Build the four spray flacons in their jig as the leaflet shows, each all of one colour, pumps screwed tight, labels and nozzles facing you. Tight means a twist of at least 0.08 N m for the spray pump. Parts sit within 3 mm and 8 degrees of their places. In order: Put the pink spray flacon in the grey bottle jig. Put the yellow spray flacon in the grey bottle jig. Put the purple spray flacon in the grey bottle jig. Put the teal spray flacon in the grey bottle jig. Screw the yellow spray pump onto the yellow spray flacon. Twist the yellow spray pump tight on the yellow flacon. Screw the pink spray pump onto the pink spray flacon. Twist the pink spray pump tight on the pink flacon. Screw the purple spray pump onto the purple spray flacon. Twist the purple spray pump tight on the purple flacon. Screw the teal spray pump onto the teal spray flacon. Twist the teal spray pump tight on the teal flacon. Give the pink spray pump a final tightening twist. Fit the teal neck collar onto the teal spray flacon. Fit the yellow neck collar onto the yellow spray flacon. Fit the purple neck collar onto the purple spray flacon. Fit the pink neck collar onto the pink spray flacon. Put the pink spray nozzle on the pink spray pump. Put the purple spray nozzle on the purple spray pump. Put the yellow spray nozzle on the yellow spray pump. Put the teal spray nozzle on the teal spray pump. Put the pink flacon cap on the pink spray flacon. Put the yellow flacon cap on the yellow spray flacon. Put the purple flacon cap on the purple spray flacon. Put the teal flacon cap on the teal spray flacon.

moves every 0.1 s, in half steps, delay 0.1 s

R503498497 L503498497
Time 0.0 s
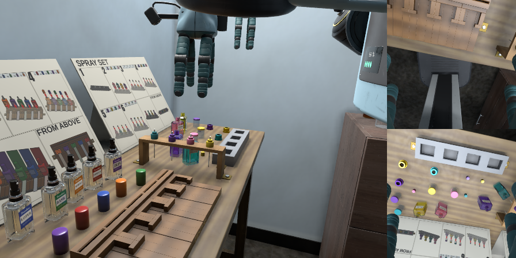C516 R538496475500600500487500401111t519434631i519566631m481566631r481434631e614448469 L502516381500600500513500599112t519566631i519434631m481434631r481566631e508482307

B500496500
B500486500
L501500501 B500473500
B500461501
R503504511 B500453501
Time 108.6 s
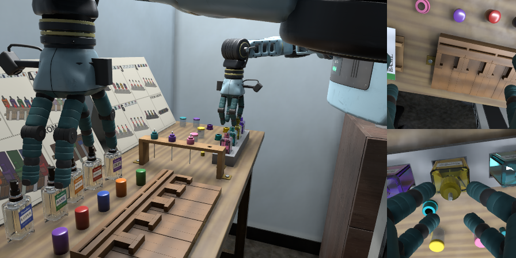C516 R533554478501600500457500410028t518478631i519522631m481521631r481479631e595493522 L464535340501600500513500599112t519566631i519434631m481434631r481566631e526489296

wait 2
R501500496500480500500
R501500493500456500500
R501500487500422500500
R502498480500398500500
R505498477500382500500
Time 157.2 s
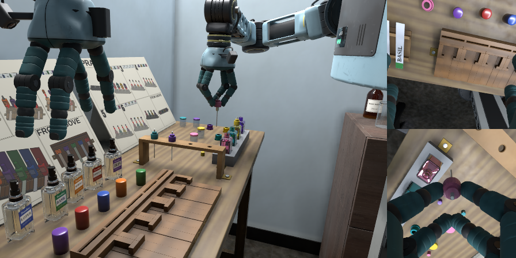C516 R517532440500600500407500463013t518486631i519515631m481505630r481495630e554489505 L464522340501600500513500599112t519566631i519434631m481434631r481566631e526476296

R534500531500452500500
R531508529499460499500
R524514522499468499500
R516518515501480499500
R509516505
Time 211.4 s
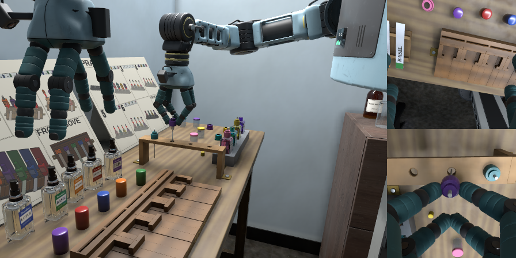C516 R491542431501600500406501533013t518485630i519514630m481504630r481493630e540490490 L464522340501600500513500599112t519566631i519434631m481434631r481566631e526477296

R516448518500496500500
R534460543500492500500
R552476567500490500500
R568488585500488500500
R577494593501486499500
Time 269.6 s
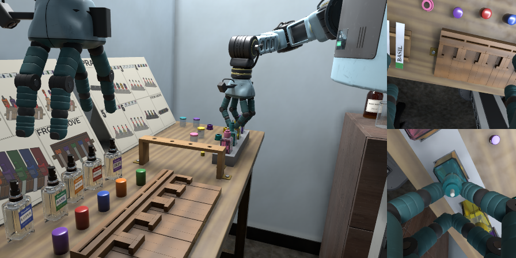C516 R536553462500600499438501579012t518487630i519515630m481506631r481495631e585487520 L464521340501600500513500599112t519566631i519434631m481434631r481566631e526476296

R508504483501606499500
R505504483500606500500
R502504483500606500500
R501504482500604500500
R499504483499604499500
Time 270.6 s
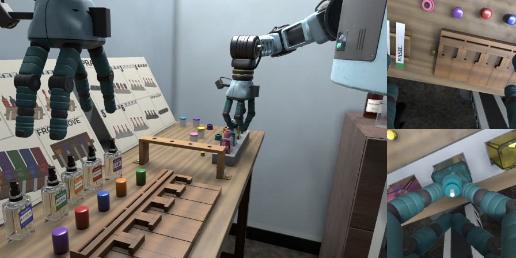C516 R536553455499600500572501569012t518487630i519515630m481506631r481495631e579492518 L464521340500600500513500599112t519566631i519434631m481434631r481566631e526477296

R484504494500604500500
R484504496500604500500
R483502501500606500500e488504495
R485502502497606500500
R483502503499606501500
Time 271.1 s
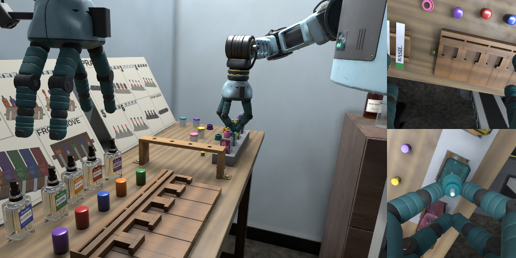C516 R532553454499600501600501503012t518487630i519515630m481506631r481495631e576494517 L464521340501600500513500599112t519566631i519434631m481434631r481566631e526477296

R485502505500604500500
R485502508500604500500
R488504510500604500500
R489504512499604501500
R491502513499606501500
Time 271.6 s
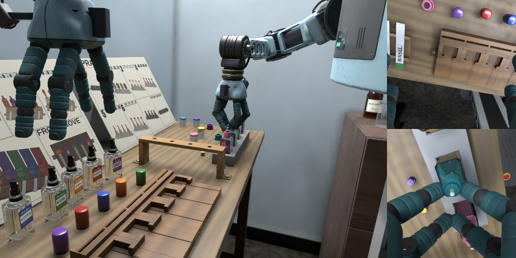C516 R529553455500600501576501435012t518487630i519515630m481506631r481495631e575495516 L464522340501600500513500599112t519566631i519434631m481434631r481566631e526476296

R494502516500606500500i499485494
R495502520500606500500i499485494
R498502520500604500500i499486494
R502502518500604500500i499485494e512494508
R503502517500596500500i499485494
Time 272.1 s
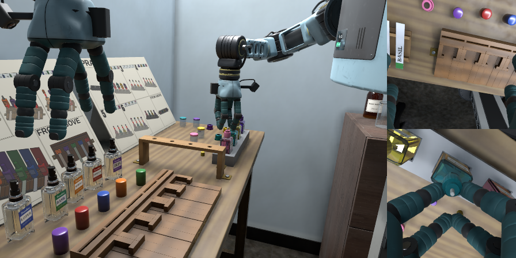C516 R527553458500600501512501401012t518487630i519515630m481506631r481495631e577496516 L464522340501600500513500599112t519566631i519434631m481434631r481566631e526476296

R506500514500580500500i499486494
R505500510499558501500i499486495
Ri499486495
Ri498486494
Ri498485494
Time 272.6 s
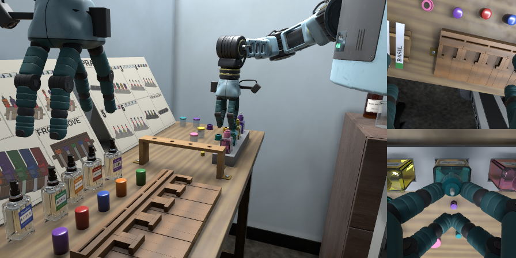C516 R527553461500600500467500405012t518487630i519515630m481506631r481495631e579495517 L464521340501600500513500599112t519566631i519434631m481434631r481566631e526477296

Ri498485494
Ri498485494
Rt500507498i499489496m500487494r500513494
Rt500502499i500496499m500496498r500504498
Rt500499500i500501500m500501500r500499500
Rt500497500i500503500m500503500r500497500
Rt500495500i500505500m500505500r500495500
Rt500490501i500510501m500514500r500486500
Ri500507501
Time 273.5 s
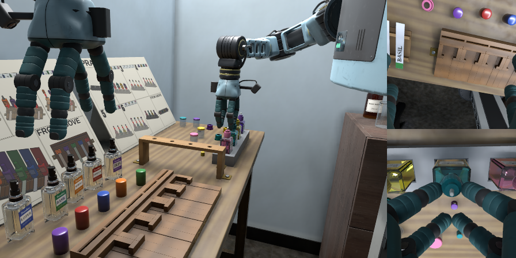C516 R527553461500600500467500406018t518483630i519518630m481509631r481492631e579495517 L464522340501600500513500599112t519566631i519434631m481434631r481566631e526477296

Rt500497501i500502501r500490500
Rt500501500r500495500
R503500500i500498500m500502500
Rt500501500
hold
hold
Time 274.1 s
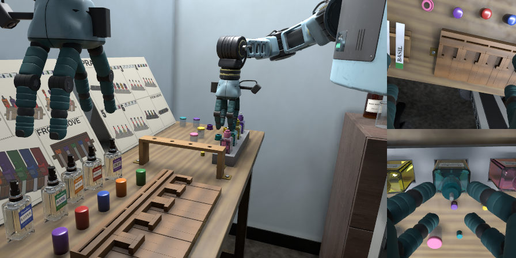C516 R528553461500600500467500406028t518478631i519522631m481522631r481478631e579495518 L464521340501600500513500599112t519566631i519434631m481434631r481566631e526477296

R501498496500478500500
R500498492500452500500
R499498486500416500500
R502498480500388500500
R506500479501370501500
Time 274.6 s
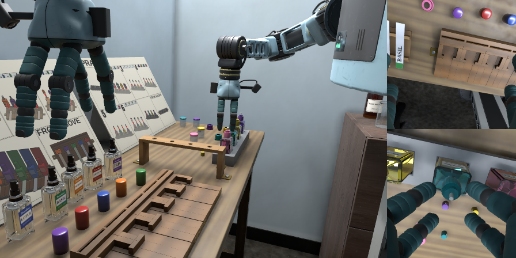C516 R527553459500600500496500400028t518478631i519522631m481522631r481478631e578495517 L464521340501600500513500599112t519566631i519434631m481434631r481566631e526477296

R509500478501362501500
R515500481500360500500
R518498484500360500500e490492499
R521498489500358500500
R522500493500358500500
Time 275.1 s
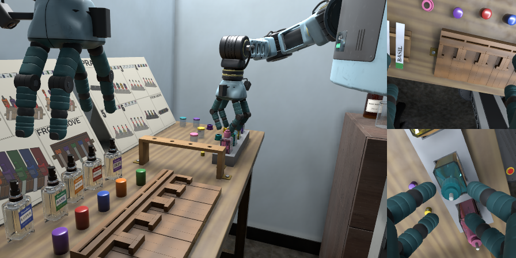C516 R529553455500600500581500441028t518478631i519522631m481522631r481478631e576496516 L464522340501600500513500599112t519566631i519434631m481434631r481566631e526477296

R524500498500358500500
R524498500500360500500
R523498505500360500500
R522498509500360500500
R519500512500358500500
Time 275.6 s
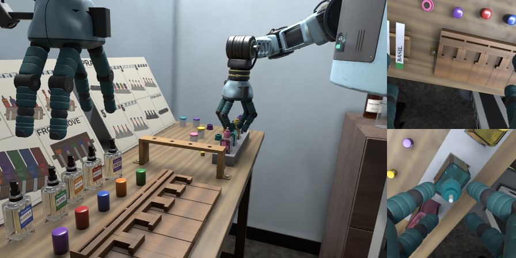C516 R534553455500600500593501536028t518478631i519522631m481522631r481478631e577493517 L464521340501600500513500599112t519566631i519434631m481434631r481566631e526477296

R518500513500358500500
R513500518500358500500e519480509
R511500518500358500500
R505498521500358500500
R502500521500360500500
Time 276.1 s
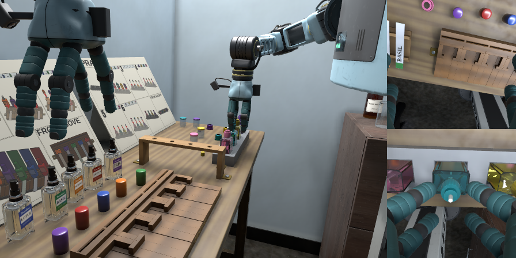C516 R536553458500600500519500598028t518478631i519522631m481522631r481478631e581490519 L464521340501600500513500599112t519566631i519434631m481434631r481566631e526477296

R497500521500360500500
R494500521500358500500
R491500519500358500500
R486500515500358500500
R482500511500358500500
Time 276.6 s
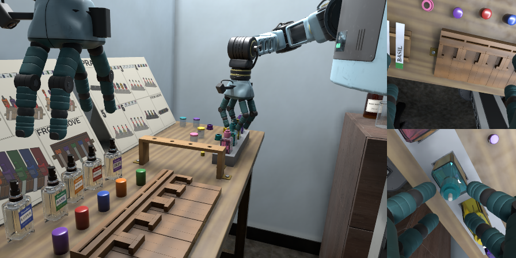C516 R535554463501600500427501569028t518478631i519522631m481522631r481478631e584488520 L464521340501600500513500599112t519566631i519434631m481434631r481566631e526477296

R480500506500358500500e486496498
R479498502500358500500
R480498498500362500500
R484498496500382500500
R487500496500406500500
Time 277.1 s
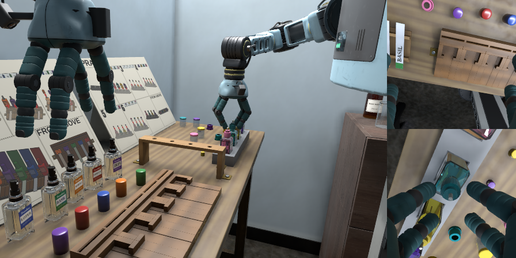C516 R531553464501600500403501476028t518478631i519522631m481522631r481478631e582487520 L464522340501600500513500599112t519566631i519434631m481434631r481566631e526477296

R493500496500442500500
hold
hold
hold
hold
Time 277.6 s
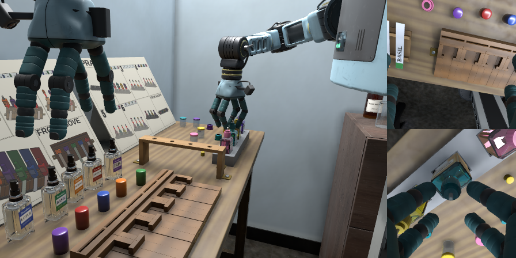C516 R529554463501600500416501445028t518478631i519522631m481522631r481478631e580488519 L464521340501600500513500599112t519566631i519434631m481434631r481566631e526477296

Rt500505500i500495500m500495500r500505500
hold
Rt500505500i500495500m500495500r500505500
Rt500505500i500495500m500495500r500505500
Rt500505500i500495500m500495500r500505500
Rt501500500i500495500m500495500r500505500
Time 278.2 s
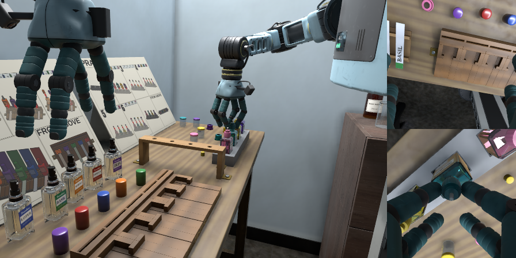C516 R529554463501600500416501446016t518484631i519517631m481516631r481485631e580488519 L464521340501600500513500599112t519566631i519434631m481434631r481566631e526477296

Rt500499500i500501500m500495500r500505500
Rm500495500r500505500
Rm500495500r500505500
Rm500495500r500505500
Rm500495500r500505500
